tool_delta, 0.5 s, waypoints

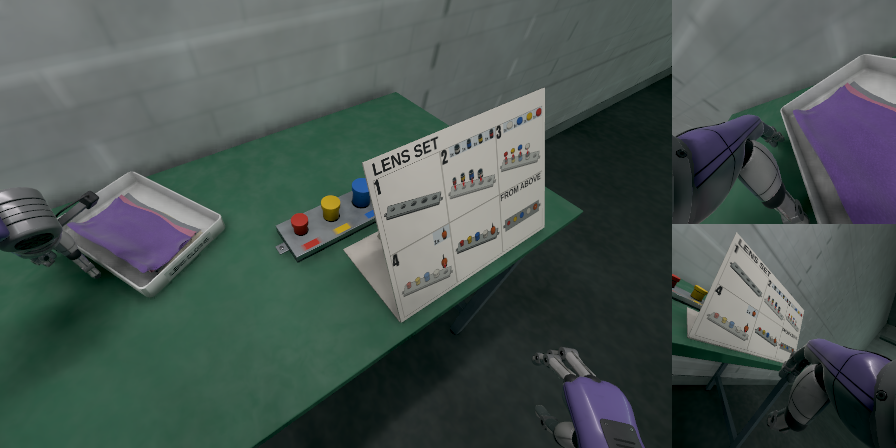R 296 481 99, 10 87 48, 18 -50 85, 52, tips 15 14 124, 24 80 126, 6 81 125, -10 40 66. L -518 509 329, 0 100 0, 90 0 -43, 96, tips 15 12 123, 24 -106 124, 7 -107 125, -10 -40 66. Base. Head 12 50. Camera 540, 0 77 64, 100 0 0

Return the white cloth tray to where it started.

R499500499500500500499t500500500i500500500r500500499 L529503500t500500500i500499500m500500500r500500499 B500500500
